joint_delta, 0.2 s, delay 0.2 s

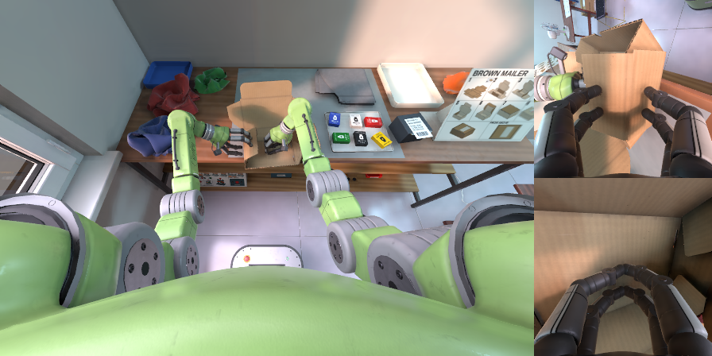R joints -9 20 32 43 62 -113 -48, 586 -12 16, -3 42 -91, -9 90 42, 0, tips 19 -3 144, 18 5 146, -18 5 147, -18 -3 146. L joints 11 5 42 52 95 -124 -43, 559 97 80, 8 -77 -64, -6 63 -77, 58, tips 18 37 147, 18 -38 147, -18 -38 147, -18 37 146. Torso joints 699. Base. Head 0 64. Camera 92 1 725, 44 0 -90, 0 -100 0

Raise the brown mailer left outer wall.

R499506486493492512491501t500529479i500454460m500454460r500544462 L492502496503475507498498t500500500i500501500m500503499 B500500500
